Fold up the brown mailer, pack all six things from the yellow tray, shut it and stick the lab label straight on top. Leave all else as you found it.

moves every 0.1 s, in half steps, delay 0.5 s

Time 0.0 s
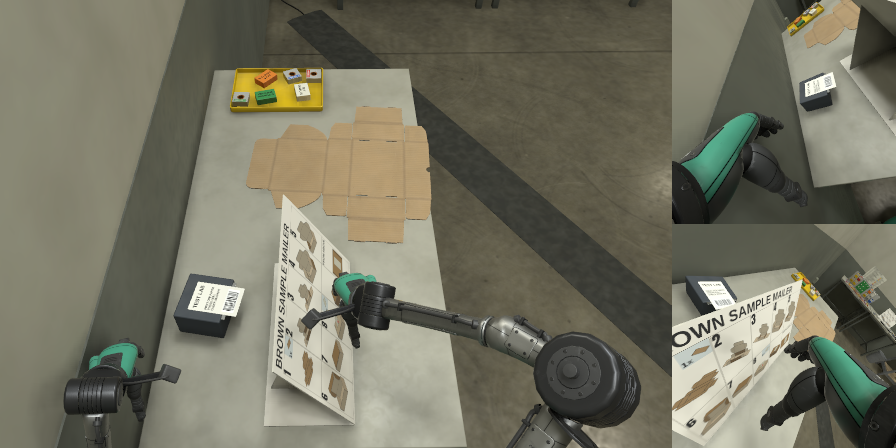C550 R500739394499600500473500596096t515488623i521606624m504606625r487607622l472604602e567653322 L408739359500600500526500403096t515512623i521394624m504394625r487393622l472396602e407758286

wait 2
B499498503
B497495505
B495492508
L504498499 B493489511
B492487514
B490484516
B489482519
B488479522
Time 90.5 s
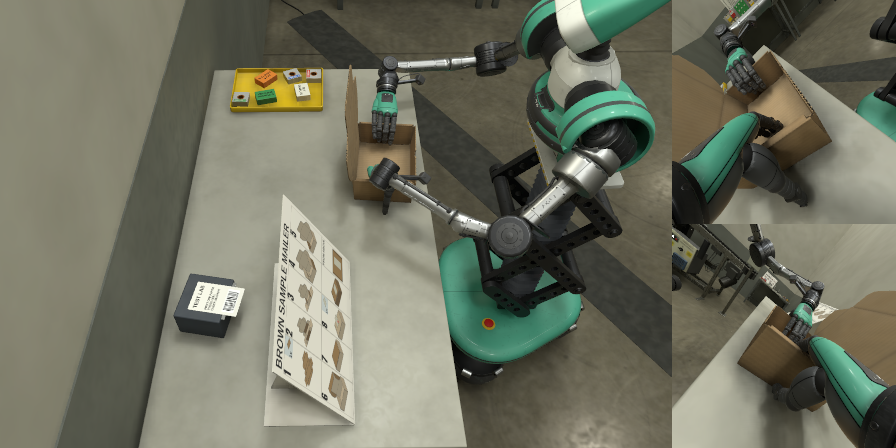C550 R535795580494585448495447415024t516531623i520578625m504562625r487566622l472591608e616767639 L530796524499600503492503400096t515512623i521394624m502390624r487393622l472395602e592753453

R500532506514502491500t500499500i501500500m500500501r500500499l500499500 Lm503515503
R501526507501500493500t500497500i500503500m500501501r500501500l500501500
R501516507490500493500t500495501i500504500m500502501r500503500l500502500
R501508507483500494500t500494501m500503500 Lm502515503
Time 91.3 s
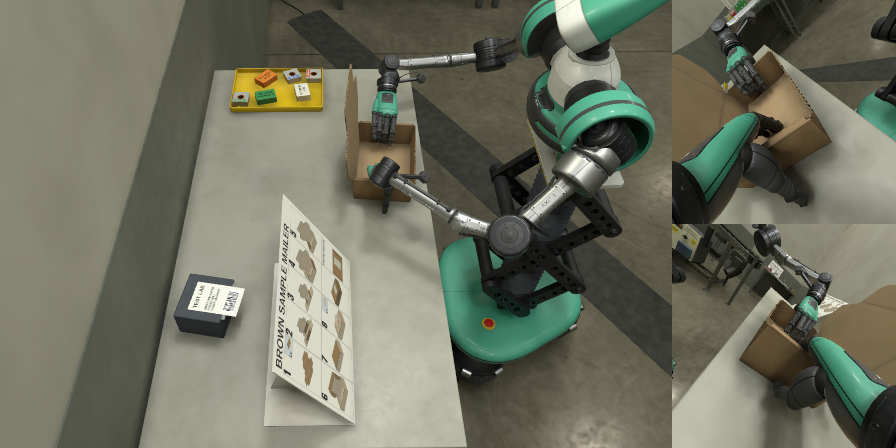C550 R535796581495591459495459409023t516534622i521581625m504562625r488568622l472595606e615764642 L529796524499600503492503400096t515512623i521394624m504392625r487393622l472395602e592753453

Rl501496502 Lm500516502
hold
Ri500499500
R500500508494502497500t499495501i500494500m500506500r500501500l500499500 L501496493
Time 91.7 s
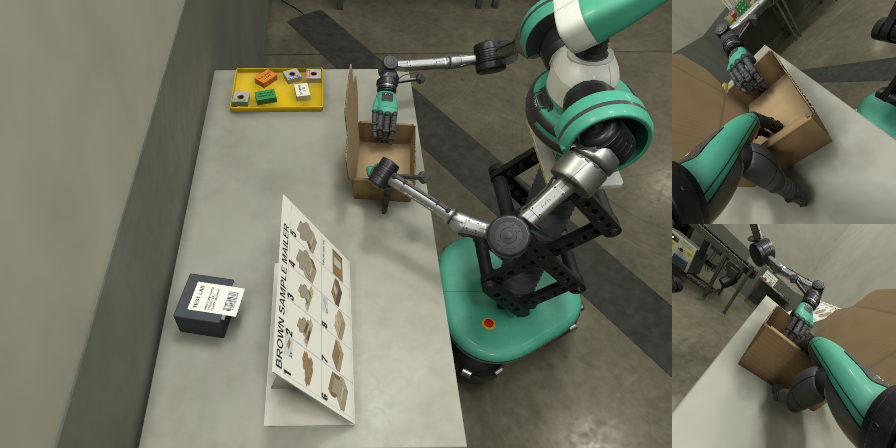C550 R535794581496587452494451413030t516529623i521583625m504565625r488570622l472597606e616765642 L529796525500600503492503400096t515512623i521394624m505392625r487393622l472395602e592753453

R501492518487504499500i500489500l499500500 L500460492
R503468520487504499500t499498501i500499500m500503500l500502499 L499412493
R503434511t500506499i500501500m500493499r500497500l500493503 L499372496497498500500m500494499
R492412517499510499500t501508499i500501500m500498499r500500499l500497501 L503372477501480501500m499488498
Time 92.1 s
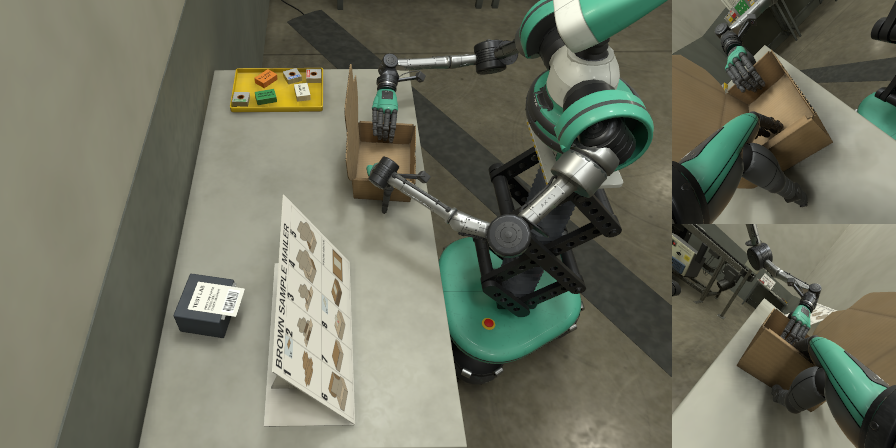C550 R535793581496587451494451413031t516528623i521583625m504565625r488570622l472596606e616765642 L529796525500600503492503400096t515512623i521394624m504393625r487393622l472395602e592753453

R468410535504526496500t501507499i500498500r500501500l500502499 L501396442506452503500m499488498e532464433
R444432562510546490500t500496501i500495500m500503500r500499500l500499500 L500430409509430506500t500495501i500505501m499507499r500505500l500504502
R424466582514564486500i500495500m500501501l500494501 L497452393511420506500t500489502i500511502r500511500l500508504
R413494597514574483500i500495500m500501501l500488501e507466535 L497468390511416506500t500488501i500512501m500512500r500511500l500508504
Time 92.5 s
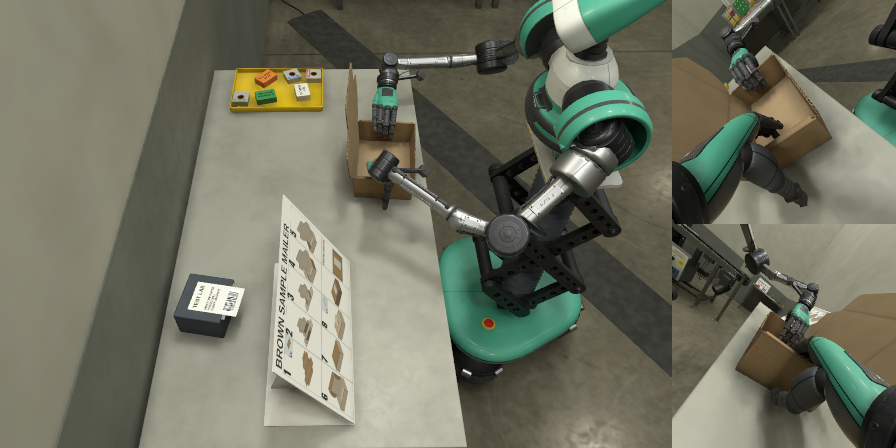C550 R535789584496584446492446416034t515525624i521577625m504569625r488571622l472597606e617764643 L529785523500600500492500400096t515512623i521394624m505408627r487393622l472395602e590748451

R407502602514578483500i500495500l500491500 L498470391511416506500t500489500i500510500m500505500r500511500
R406500604517578483500t500504499i500498499m500498499l499491498 L501472397510416507500t500496501i500501500m500502500r500506500l500506503
R407498599518578484500t501513497i500495499m500496499l499491499 L501472400510420507500t501481500i500508500m500507499
R407500597518578484500t499500500i500499500m500499500l500501500 L501478411510430507500t500499500i500499500m501500500r500501500
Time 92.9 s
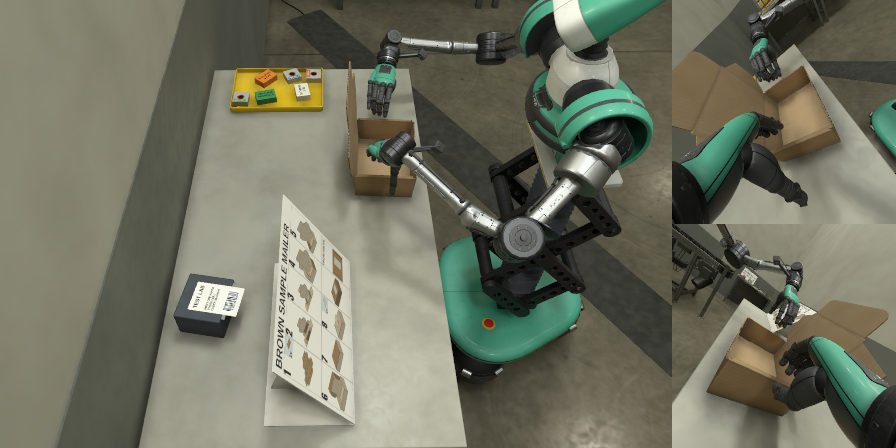C550 R525774595487587453466452419028t516527624i521574625m504568625r488569621l473588610e618758649 L529764509495600505533506406089t515507624i521400625m504405625r488399622l472400604e600742435

R403502598517578486500t500503500i500496500m500499500l500499500 L500484426509444506500t500487499i500507500m500503500
R406516595517574486500t499492502i500501501m500502501l500497500 L498490453506462503500t499507499i501499499m500497500
R414538589516568487500 L497496477
R438560565513552490500 Lm500498500
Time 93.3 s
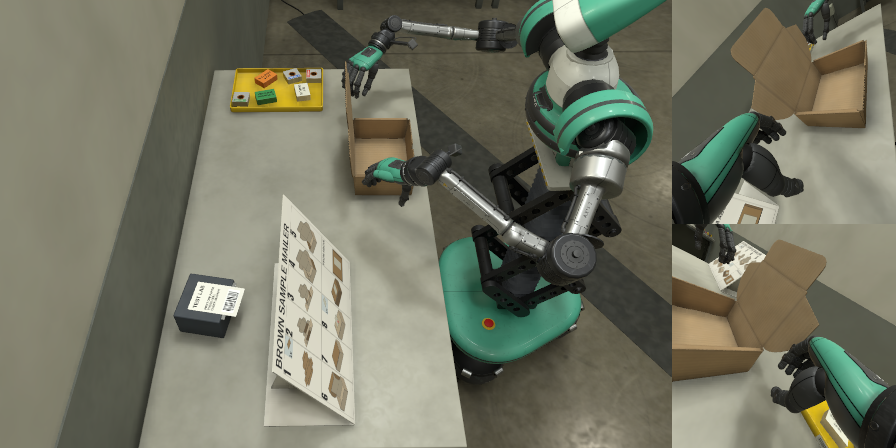C550 R508774614479593469428464440025t515528624i521569625m504568625r488568621l473576609e615751654 L529759490488599507575514435073t515497625i521408626m504410625r488409622l472406608e620732421

R465570533508530494500 Li500499500
R489560509506512497500
R499534499
hold
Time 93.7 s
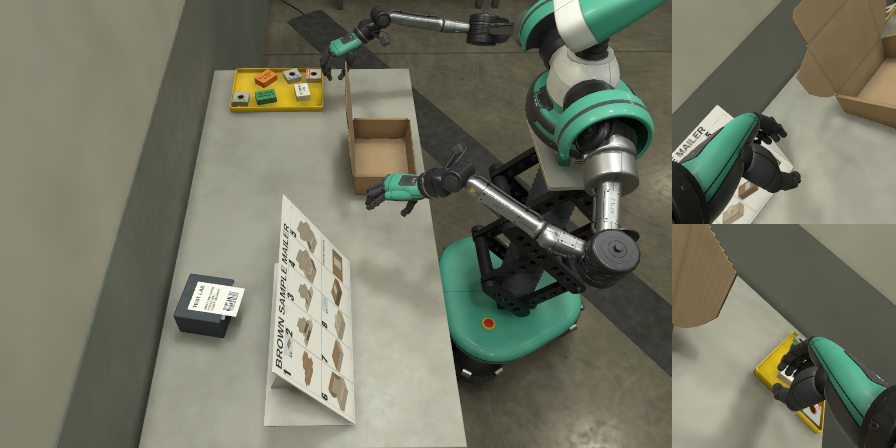C550 R490775634480597490404478481023t515529624i521567625m504567625r488568621l472572609e604747650 L529756478482598507592519465063t515490625i521413625m504412625r488410622l472409608e627724417

hold
R501502499
hold
hold
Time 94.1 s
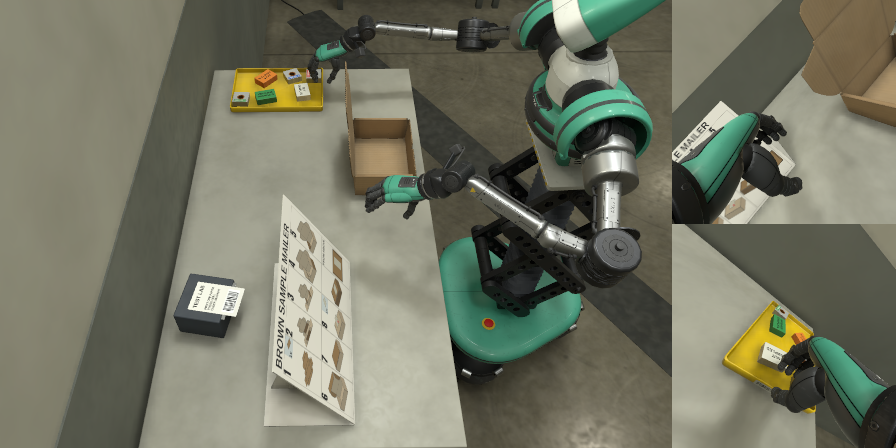C550 R483787641483598498402483499027t515526624i521568626m504568626r488568621l472571609e600749645 L528756477482598507592519465069t514495624i521411625m504411625r488410622l472409608e627724417

R501498501 L503498500
R503498500 L504498499
R503498500
hold
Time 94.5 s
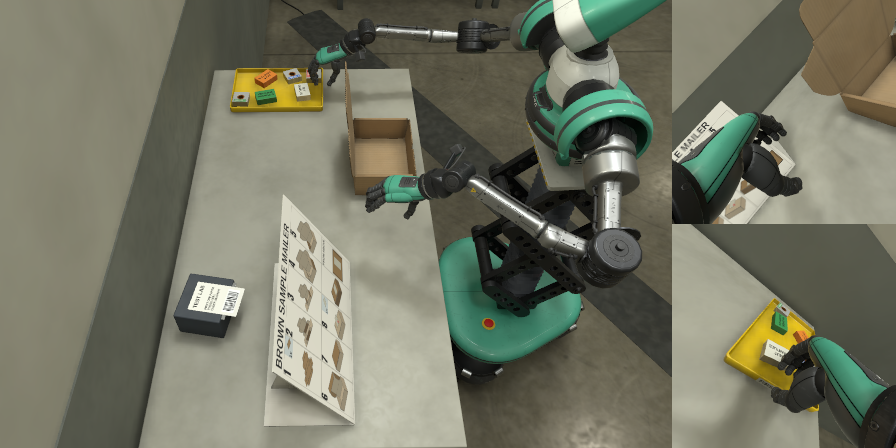C550 R483788640482598499402482499027t515526624i521568626m504568626r488568621l472571609e600749645 L528756477482598507592519465069t514495624i521411625m504411625r488410622l472409608e627724417

hold
hold
Re500508494
Re500518483
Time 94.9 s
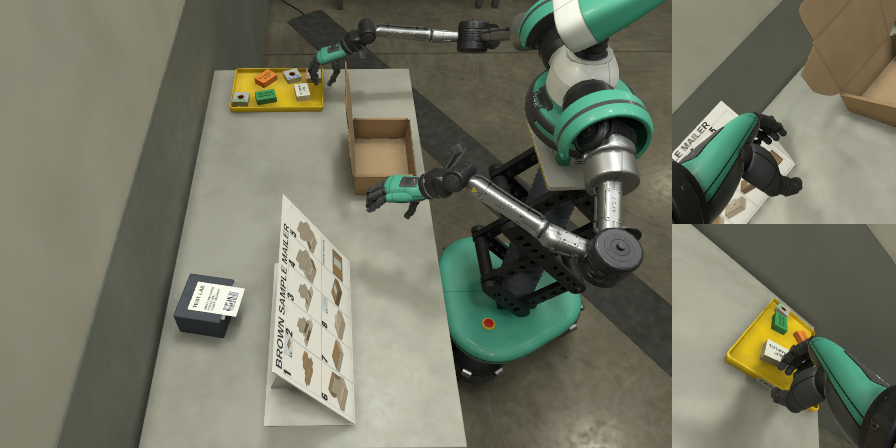C550 R484787640482598499402482499027t515526624i521568626m504568626r488568621l472571609e600749646 L529756477482598507592519465069t514495624i521411625m504411625r488410622l472409608e628723417

Re498528473
Re496528467
Re496528470
hold
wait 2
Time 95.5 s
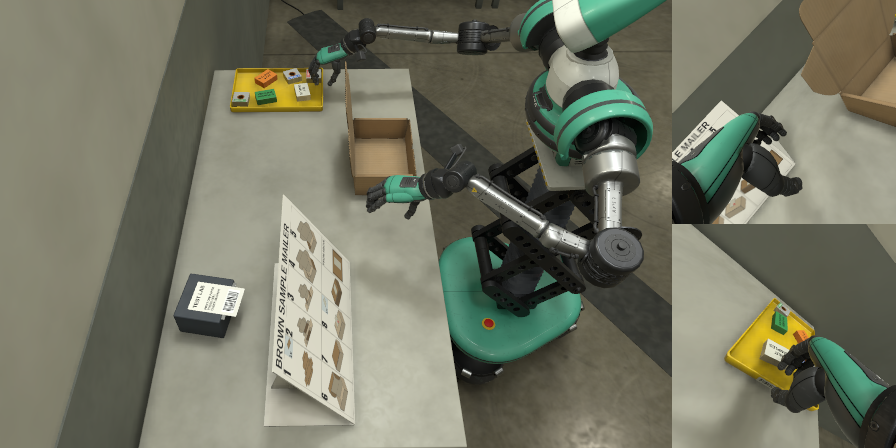C550 R484788640482598499402482499027t515525624i521568626m504568626r488568621l472571609e600752643 L529756477482598507592519465069t514495624i521411625m504411625r488410622l472409608e628723417

hold
hold
R497518497
R496536496t500504500i500496500m500496500r500498500l500497500
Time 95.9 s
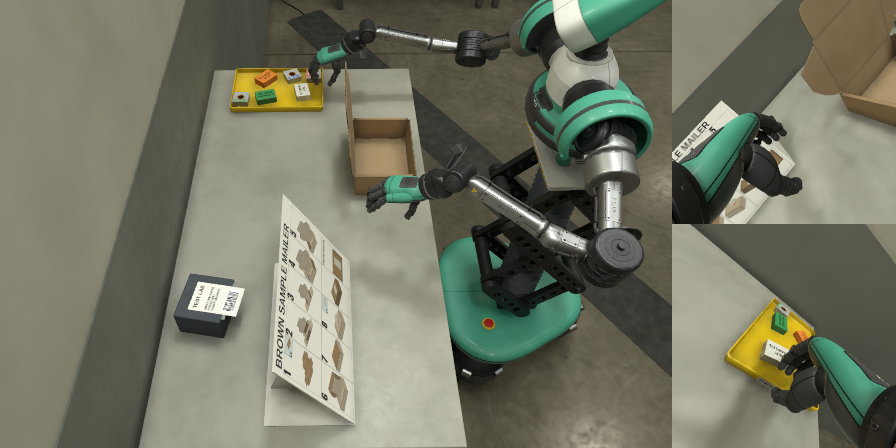C550 R484788640483598499402482499027t515525624i521568626m504568626r488568621l472571609e600756639 L529756477482598507592519465069t514495624i521411625m504411625r488410622l472409608e628724417

R497546494t500506500i500494500m500494500r500495500l500495500
R500536497i500494500m500494500l500495500
R500522497t500505500i500494500m500494500r500495500l500494500
Rt500505500i500494500m500494500r500495500l500494500
Rt500504500i500494500m500494500r500495500l501494500
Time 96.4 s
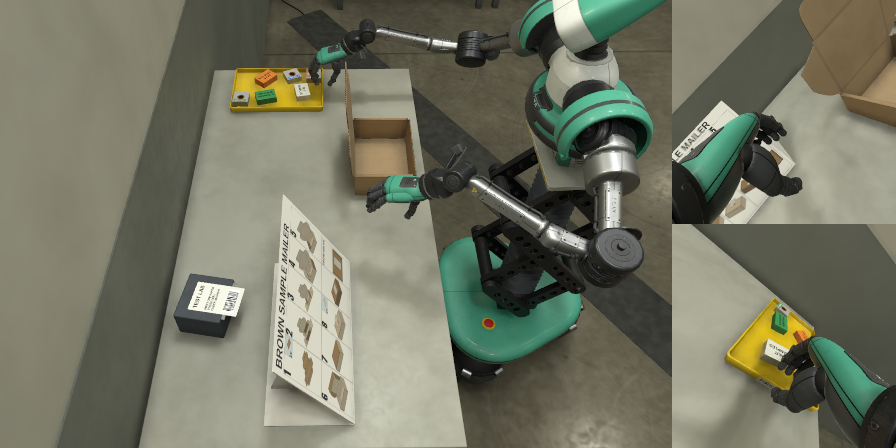C550 R483791640483598499402483499026t515526625i521567626m504567626r488568621l472570609e599756638 L529756477482598507592519465069t514495624i521411625m504411625r488410622l472409608e628724417

Rt500505500i500493500m500494500r500495500l501494500
Rt500505500i500493500m500494500r500495500l500494500
Rt500505500m500495499r500495500l500494500
Rt500502500m501498499r500495500
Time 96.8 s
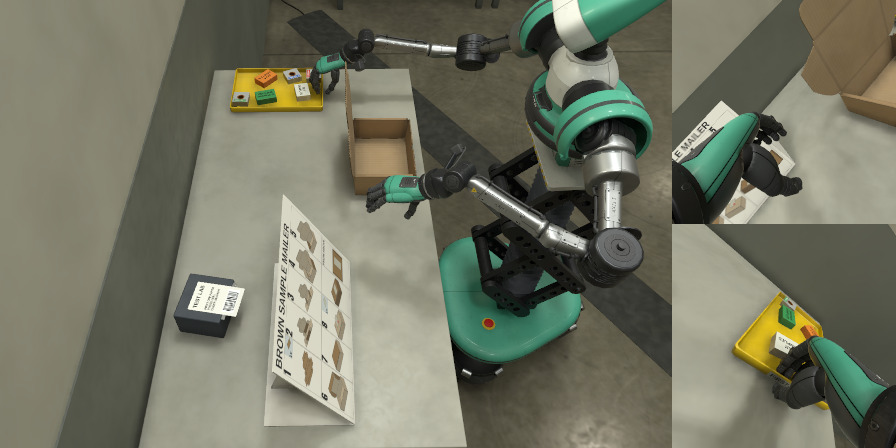C550 R483796639482598499402482499012t515533624i521560626m504560626r488562621l472564609e600757637 L529756477482598507592519465069t514495624i521411625m504411625r488410622l472409608e628724417

Rt502517494i499489496m501494497r500492500l500494500
Rt504532484i498480491m501490495r501495498
R506502500t506541474i497474486m501486492r501492496
R518502499500502500500m501487493r501491496l501497499
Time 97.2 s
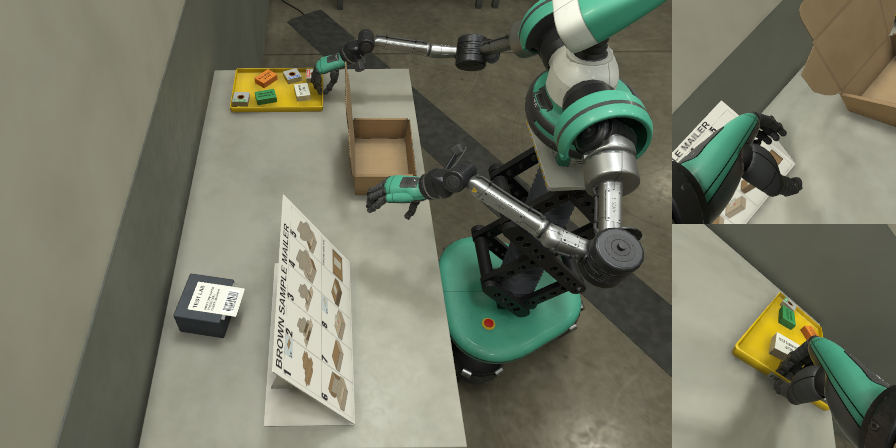C550 R483795639482598499402482499001t515537625i521554627m503554626r488556622l472556610e599757637 L529756477482598507592519465069t514495624i521411625m504411625r488410622l472409608e628724417

R535502498t506541475i497474486m500486493r501492496
R555502498
R571500503i497474487r502492496
R585500505
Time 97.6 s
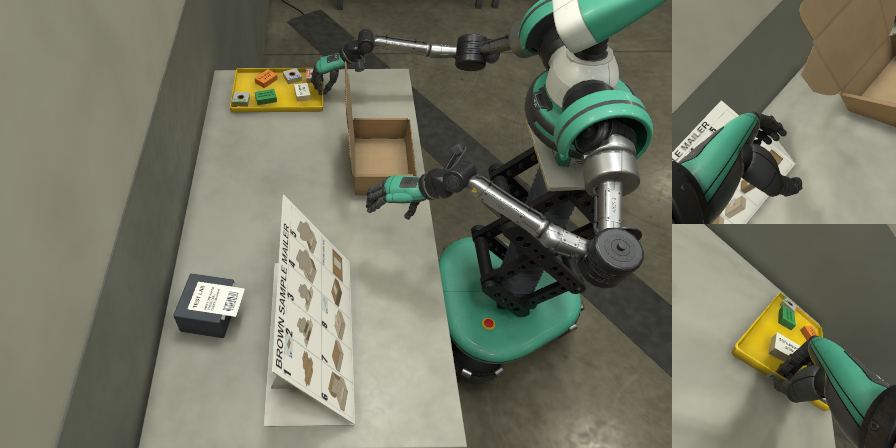C550 R483796639482598499402482498000t515540624i521552626m504553626r487553623l472551610e600758637 L529756477482598507592519465069t514495624i521411625m504411625r488410622l472409608e628724417

R593500508
R598500507
R599502502m496486492r501493497l502498499
R599500500e593498525
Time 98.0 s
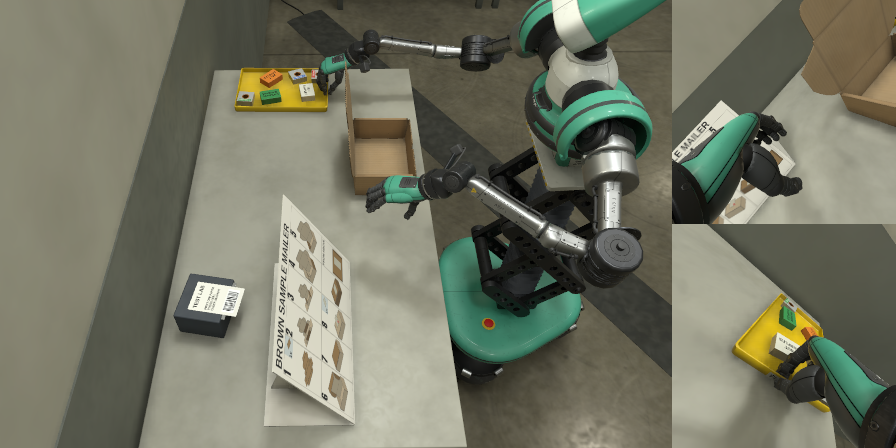C550 R490796639482598499402482499000t516540624i522552626m509552625r487552622l472549610e609761642 L529756477482598507592519465069t514495624i521411625m504411625r488410622l472409608e628724417

R599500500e593494519
R598500501e593492514
R593500502
R586500501
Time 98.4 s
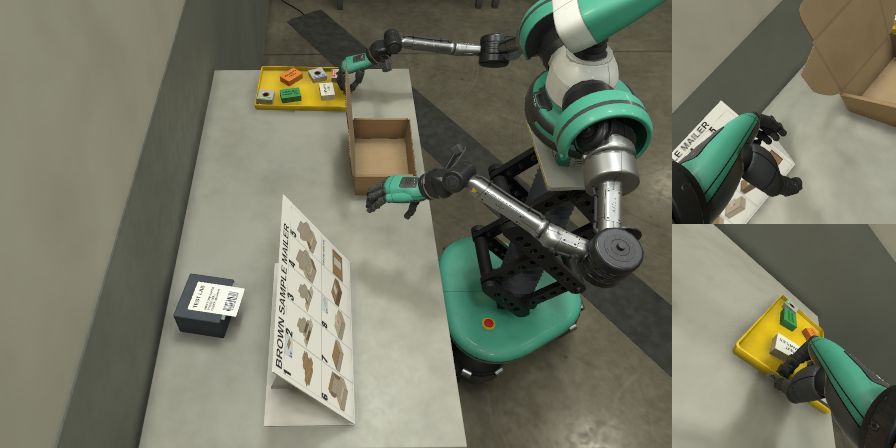C550 R508796640481598499402481499000t516540624i521552626m509552625r487552622l472549609e627762649 L529756477482598507592519465069t514495624i521411625m504411625r488410622l472409608e628724417

R576500500
R559500500t506541475i497474486r502492496l500499500
R542500500t504533484i498480491m497488494r501494497
R523498500t501512496i499493498m498496498r500498499l500500499
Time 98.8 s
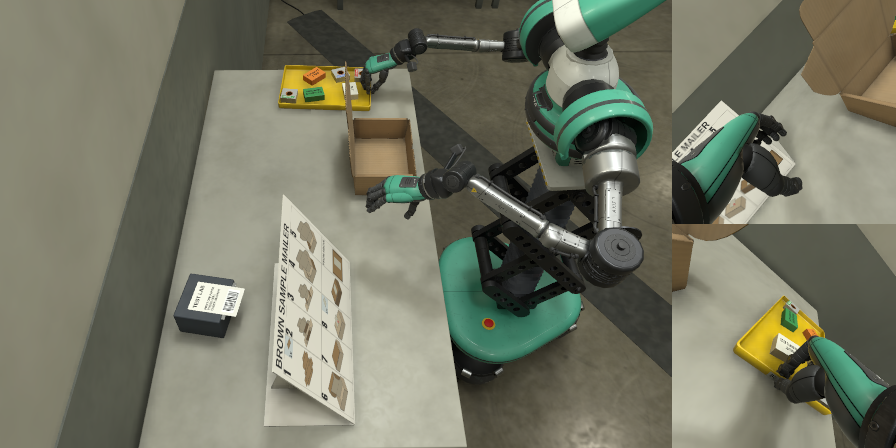C550 R529796640481598499402481499000t516540624i521552626m508552625r487551622l474548609e646761652 L529756477482598507592519465069t514495624i521411625m504411625r488410622l472409608e628723417

Rt500499500i499500500m501500500r500501500l500501500
R503498500t500499500i500501500m501501500r500501500l500502500
Rt500499500i500501500m501502500r500502500l500503500
Rt500498500i500502500r500502500l500503500
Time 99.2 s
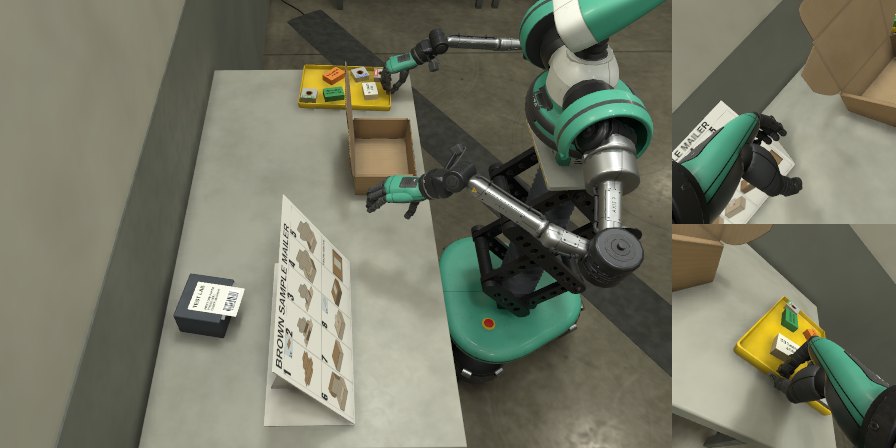C550 R541796640482598499402482499000t516540624i521552626m508552625r487551622l474548609e659760651 L529756477482598507592519465069t514495624i521411625m504411625r488410622l472409608e628723417

R500494500t500495499i500505498m500506499r500508500l499507500
R499472501t500489500i500516499m500509500r501508499l500512500
R490446501500498500500t499499500i500508499m497502500r501502500l499507500
R465428493500494497500t499497501i500505500m498502500r500504500l499508500
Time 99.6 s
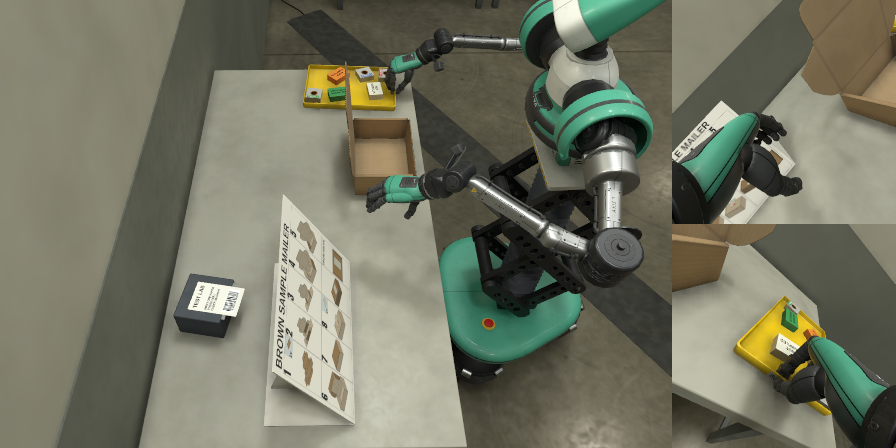C550 R543795640482598499402482499001t516537625i521554627m508554626r487553622l474549609e660759651 L529756477482598507592519465069t514495624i521411625m504411625r488410622l472409608e628723417

R436424482500490494500t500494500i500504500m499506499r500508500l499509500
R412440478501488493500t500487500i500510500m498514500r500510500l500512501
R401460481501488490500t500483500i500514500m498516500r500514500l500513500e380446536
R397474485501488490500t500482500i500516500m498518500r500513500l500518500e378468509
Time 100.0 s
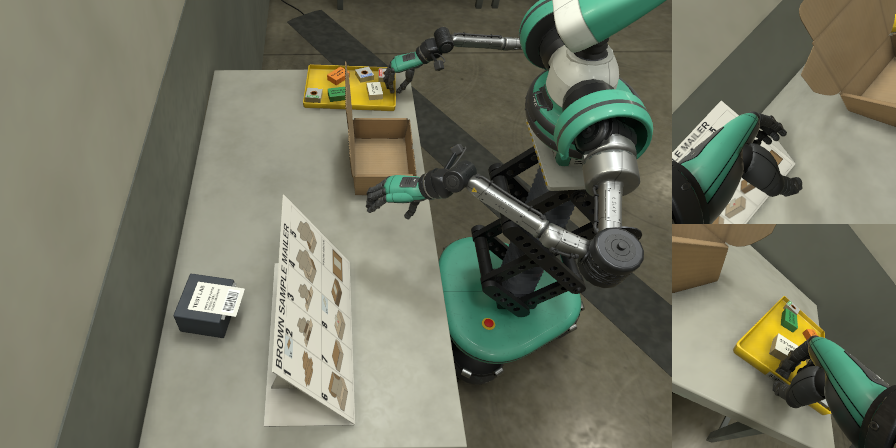C550 R543792640482598499402482499017t516530624i521563625m508562626r487560621l473559609e658758652 L529756477482598507592519465069t514495624i521411625m504411625r488410622l472409608e628723417

R397474488501488493500t500482500i500517500m499518500r500518500l500519499e377508471
R398482481500486492500t500485500i500515500m500516500r500517500l500516497e377526448
R398500475501484490500t500492500r500513500
R408522476501482490500
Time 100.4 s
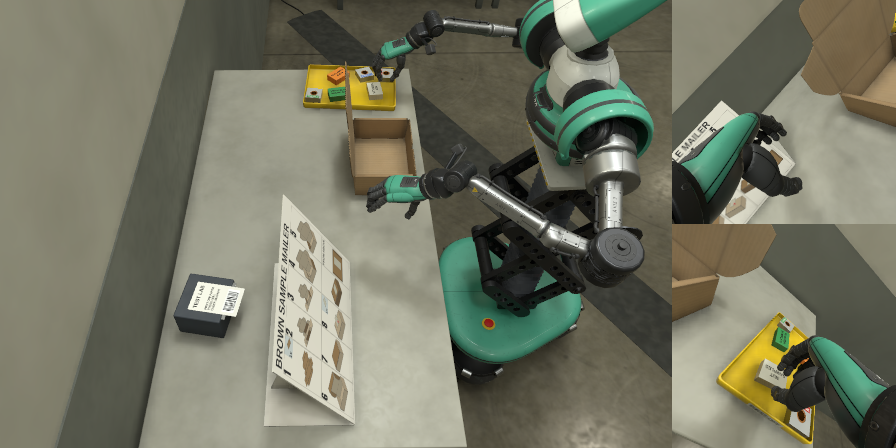C550 R530779637486599498401486492034t515522625i521571626m505571626r488569622l473571610e638750660 L529756477482598507592519465069t514495624i521411625m504411625r488410622l472409608e628723417

R439544482501484493500
R472550489501490496500
R493536496501494499500
hold
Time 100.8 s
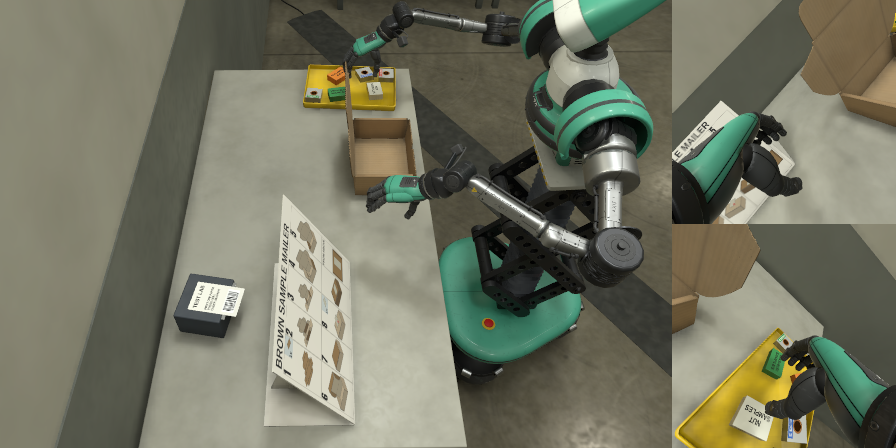C550 R510775634494600498402494484077t515500625i521592626m504592626r487591622l473594607e613751653 L529756477482598507592519465069t514495624i521411625m504411625r488410622l472409608e628724417

hold
hold
hold
hold
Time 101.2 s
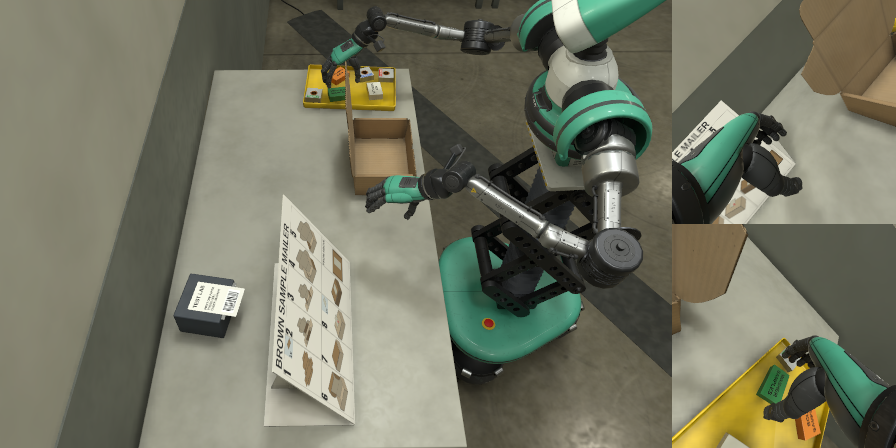C550 R499783631500600499403500475080t515499625i521594626m504595626r487595622l472596607e604752647 L529756477482598507592519465069t514495624i521411625m504411625r488410622l472409608e628724417

R499522504500508500500
R499542510500516500500
R499546507
R500530503
R501520499
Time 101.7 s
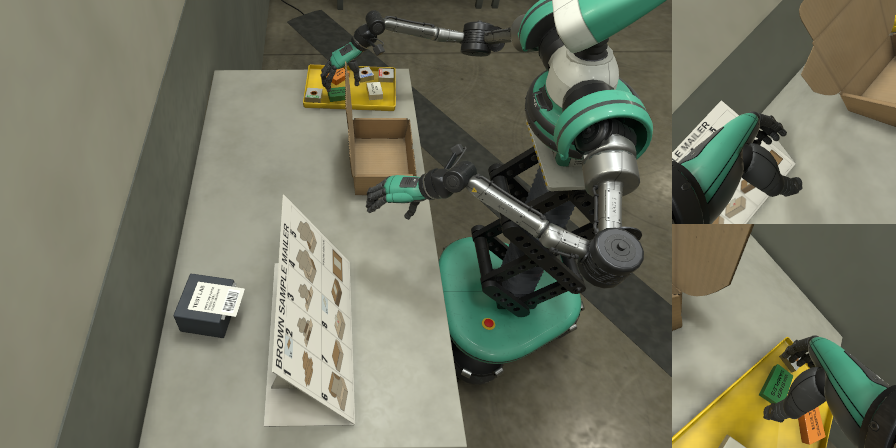C550 R499784631500600499403500474080t515499625i521594626m504595626r487595622l472596607e604752647 L529756477482598507592519465069t514495624i521411625m504411625r488410622l472409608e628724417

R501518499i500501500m500498500r500498500l500490503
R499516499t500503500m500495500r500496500l500488503
R500516500i500501500r500496500
R500510500i500501500m500495500r500496500l500495500
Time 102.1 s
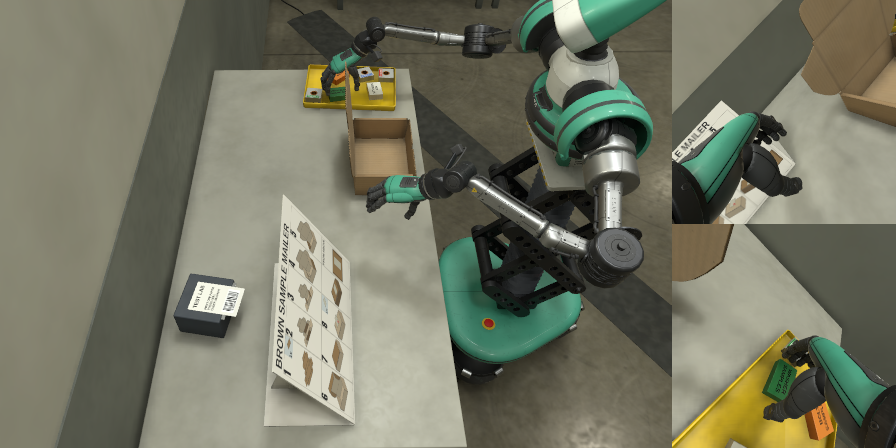C550 R499791632500600499402500481080t515499625i521594626m504595626r487595622l473596607e606754646 L529756477482598507592519465069t514495624i521411625m504411625r488410622l472409608e628724417

Rt500502500m500495500r500496500l500496500
R500500500i500501500m500495500r500496500l500497500
Rt500502500m500495500r500495500l500496500
Ri500501500m500495500r500495500l500496500
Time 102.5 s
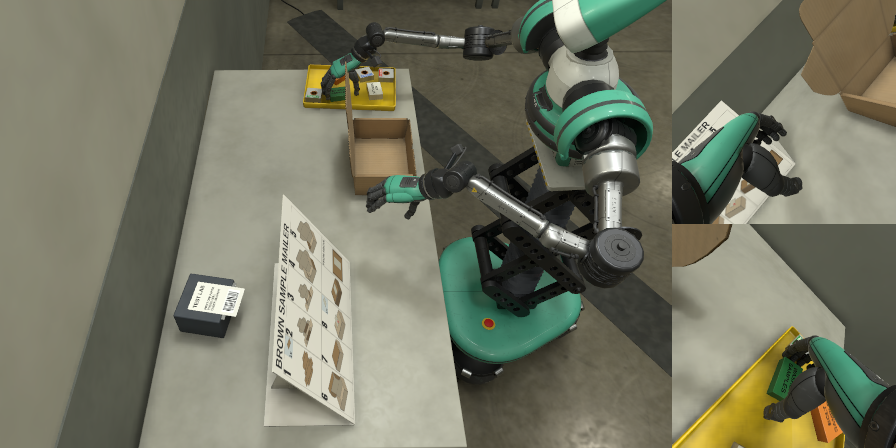C550 R499795632500600499402500481077t515502625i521595626m504591626r487591622l473584610e606755645 L529756477482598507592519465069t514495624i521411625m504411625r488410622l472409608e628724417

Rt500502500m500495500r500495500
Ri500501500m500495500r500495500l500496500
Rt500498500m500500499r500502500l500502500
Rt500516499i500492501m500496499l500511500
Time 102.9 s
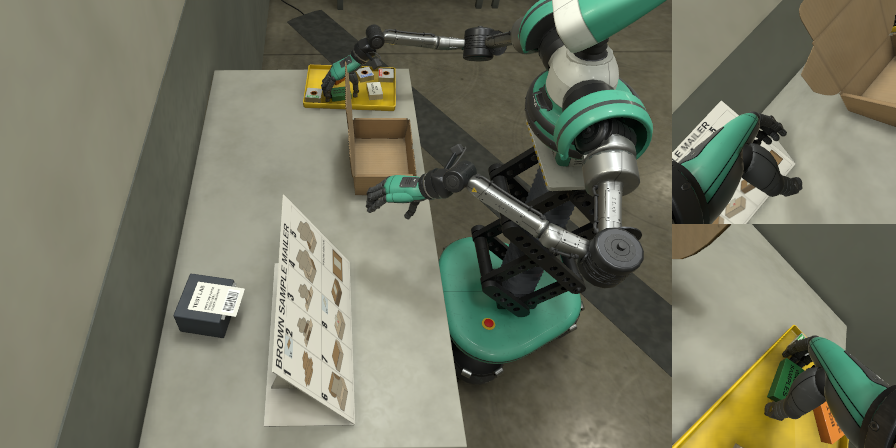C550 R499795632500600499402500481073t515503625i521596626m504586626r487587622l473580610e606755645 L529756477482598507592519465069t514495624i521411625m504411625r488410622l472409608e628724417

Rt502535495i499482501m500492498
Rt503545490i499476500m500487497r500498500
Rt501538492m501481496r500493499
Rt501541488i500479497m501474494r501492499l500496500
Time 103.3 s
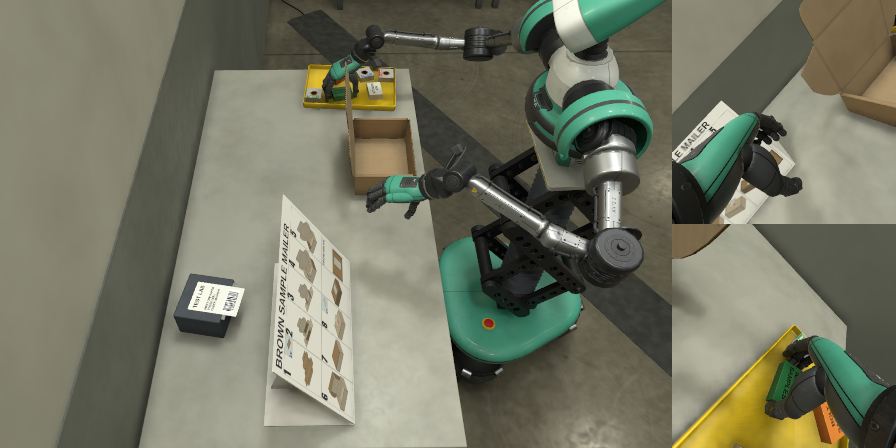C550 R499795632500600499402500481071t515504625i521598626m504582626r487582622l473576609e606755645 L529756477482598507592519465069t514495624i521411625m504411625r488410622l472409608e628724417

R500496500m501473494r501492499l500494500
R500484500t500542487m501475494r501492499
R500466500t500544487i500482498
R499446501
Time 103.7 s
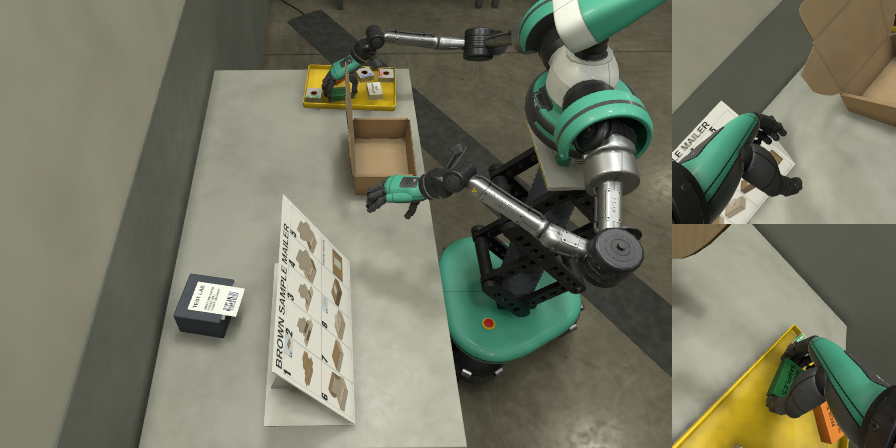C550 R499795632500600499402500481059t517513625i521587627m503586625r487586622l473587609e606755645 L529756477482598507592519465069t514495624i521411625m504411625r488410622l472409608e628724417

R499438501
R500454500
R500480500t499544487r500493500
hold
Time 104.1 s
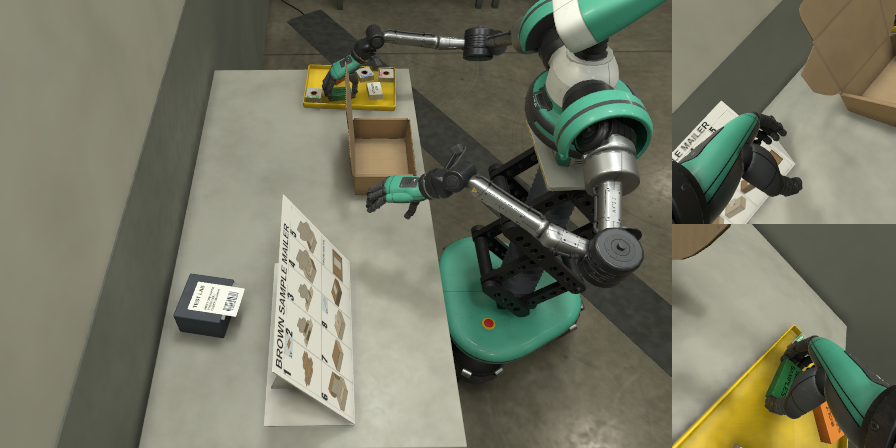C550 R499794632500600499402500481058t518510625i521584626m504583625r488583621l473581609e606755645 L529756477482598507592519465069t514495624i521411625m504411625r488410622l472409608e628724417

hold
Rt498544487
R506478497500502500500
R513442493500504500500
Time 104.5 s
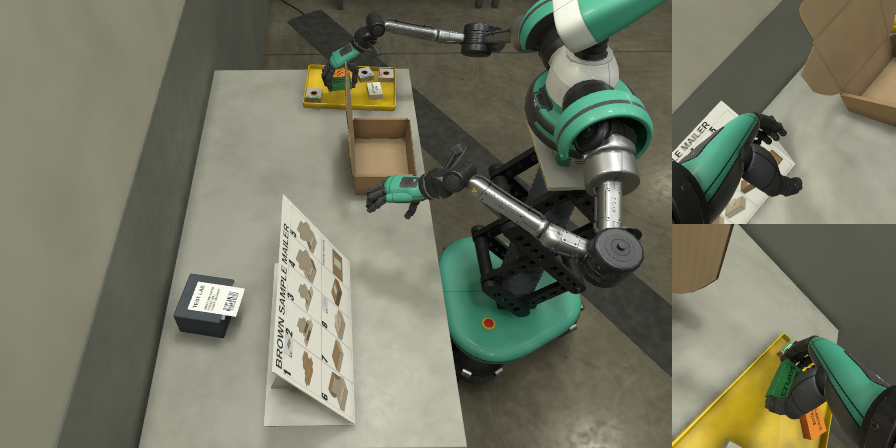C550 R499784632500600499402500481058t518510625i521584626m504583625r488583621l473581609e604752647 L529756477482598507592519465069t514495624i521411625m504411625r488410622l472409608e628724417

R532416479500506500500
R563414456500506500500
R593434432501506499500
R607458415501508499500
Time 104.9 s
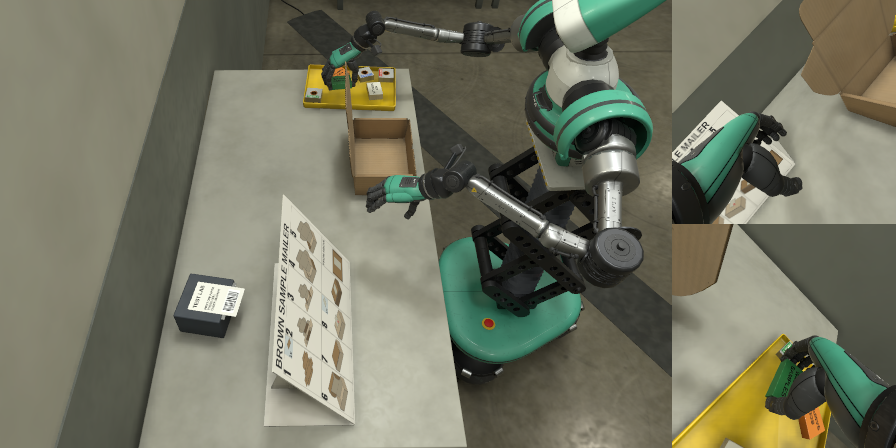C550 R499784632500600499402500481058t517510625i521584626m504583625r487583622l473581609e604752647 L529756477482598507592519465069t514495624i521411625m504411625r488410622l472409608e628724417

R600480396500508497500t498544487
R580492379499506499500
R552496365499506499500
R526500357499506499500
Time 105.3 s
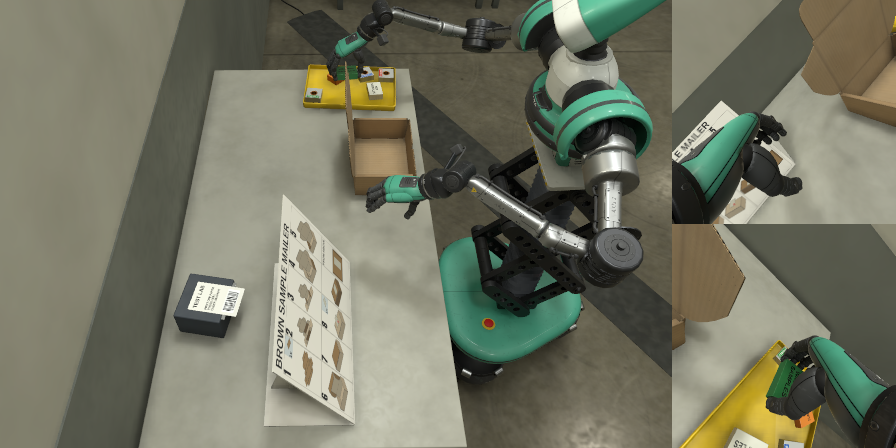C550 R507769626499600499401499485058t516510625i521584626m504583626r487583622l473581609e609750652 L529756477482598507592519465069t514495624i521411625m504411625r488410622l472409608e628724417

R512500354500506497500
R506502354500506497500
R508500353499506499500
R505498350500506500500
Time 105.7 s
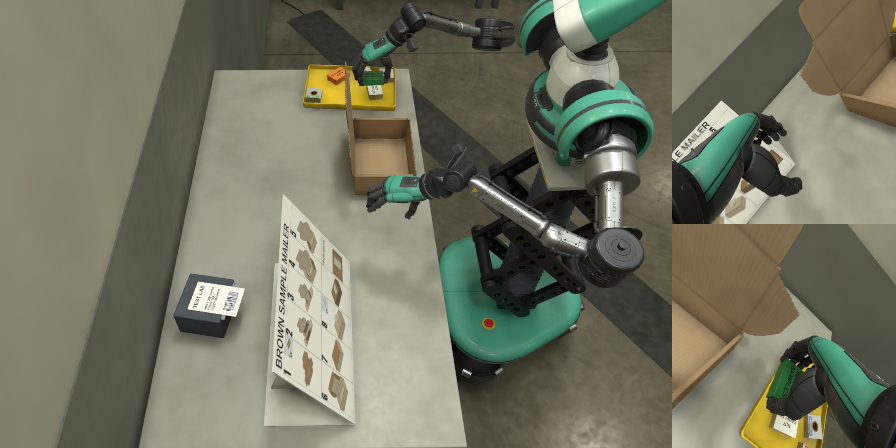C550 R525765605499600499401499490058t515510624i521584626m504583626r487583622l473581609e612754650 L529756477482598507592519465069t514495624i521411625m504411625r488410622l472409608e628724417

R505496350500506500500
R504496351500506500500
R504522366499504501500
R505562390499504501500e486498441
